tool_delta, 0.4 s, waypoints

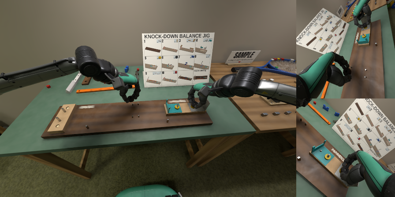R 216 362 323, 0 100 0, -27 0 96, 21, tips 15 29 124, 23 64 124, 6 66 125, -10 40 59, -21 39 54. L -70 327 321, -1 100 0, -71 -1 -71, 23, tips 16 -27 125, 24 -64 125, 7 -66 126, -10 -41 61, -21 -40 56. Base. Head -5 38. Camera 434, 1 72 70, 100 -1 0

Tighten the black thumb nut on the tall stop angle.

R500500499500500561485t501515496i499494498m500490497r500501497l500501497 L500500500500500500485t500496499i500501500m500503499r500500499l500500500 B500500500
